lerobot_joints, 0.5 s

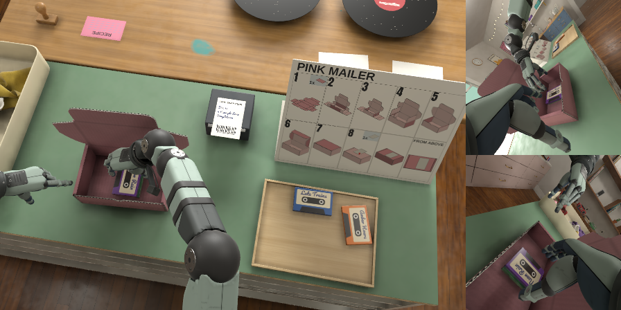R joints 120 7 32 66 -6 -47 -69, 589 -12 95, 0 0 -100, 13 99 0, 75, tips 13 -4 104, 18 83 105, 3 83 105, -10 83 102. L joints 139 42 30 101 6 -32 -78, 527 159 138, 8 -16 -98, -40 90 -18, 61, tips 13 11 103, 13 -89 104, 5 -37 62, -8 -33 56. Torso joints 618. Base. Camera 224 -263 1100, 38 0 -92, 1 -100 1
{"right_j1.pos": 120.1, "right_j2.pos": 7.1, "right_j3.pos": 32.1, "right_j4.pos": 66.0, "right_j5.pos": -6.5, "right_j6.pos": -47.5, "right_j7.pos": -69.1, "right_grip.pos": 93, "right_thumb_x.pos": 12.8, "right_thumb_y.pos": -4.3, "right_thumb_z.pos": 104.3, "right_index_x.pos": 17.6, "right_index_y.pos": 82.8, "right_index_z.pos": 105.4, "right_middle_x.pos": 3.4, "right_middle_y.pos": 83.2, "right_middle_z.pos": 105.2, "right_ring_x.pos": -10.2, "right_ring_y.pos": 83.3, "right_ring_z.pos": 102.1, "left_j1.pos": 139.5, "left_j2.pos": 42.3, "left_j3.pos": 30.3, "left_j4.pos": 100.9, "left_j5.pos": 6.4, "left_j6.pos": -32.3, "left_j7.pos": -78.1, "left_grip.pos": 76, "left_thumb_x.pos": 12.8, "left_thumb_y.pos": 10.6, "left_thumb_z.pos": 103.2, "left_index_x.pos": 12.9, "left_index_y.pos": -89.1, "left_index_z.pos": 103.8, "left_middle_x.pos": 5.2, "left_middle_y.pos": -36.7, "left_middle_z.pos": 62.4, "left_ring_x.pos": -8.1, "left_ring_y.pos": -33.3, "left_ring_z.pos": 55.7, "t1.pos": 617.5, "forward.pos": 0.0, "left.pos": 0.0, "turn_left.pos": 0.0}

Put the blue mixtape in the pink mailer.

{"right_j1.pos": 133.7, "right_j2.pos": 23.5, "right_j3.pos": 26.1, "right_j4.pos": 89.3, "right_j5.pos": 0.7, "right_j6.pos": -35.4, "right_j7.pos": -68.9, "right_grip.pos": 93, "right_thumb_x.pos": 12.6, "right_thumb_y.pos": -4.3, "right_thumb_z.pos": 104.2, "right_index_x.pos": 17.6, "right_index_y.pos": 82.8, "right_index_z.pos": 105.4, "right_middle_x.pos": 3.4, "right_middle_y.pos": 83.0, "right_middle_z.pos": 105.2, "right_ring_x.pos": -10.2, "right_ring_y.pos": 83.3, "right_ring_z.pos": 102.1, "left_j1.pos": 139.4, "left_j2.pos": 42.3, "left_j3.pos": 30.3, "left_j4.pos": 100.9, "left_j5.pos": 6.4, "left_j6.pos": -32.3, "left_j7.pos": -78.1, "left_grip.pos": 75, "left_thumb_x.pos": 13.3, "left_thumb_y.pos": 9.9, "left_thumb_z.pos": 103.6, "left_index_x.pos": 12.6, "left_index_y.pos": -88.7, "left_index_z.pos": 103.7, "left_middle_x.pos": 5.2, "left_middle_y.pos": -36.7, "left_middle_z.pos": 62.8, "left_ring_x.pos": -8.1, "left_ring_y.pos": -33.3, "left_ring_z.pos": 55.6, "t1.pos": 617.7, "forward.pos": 0.0, "left.pos": 0.0, "turn_left.pos": 0.0}
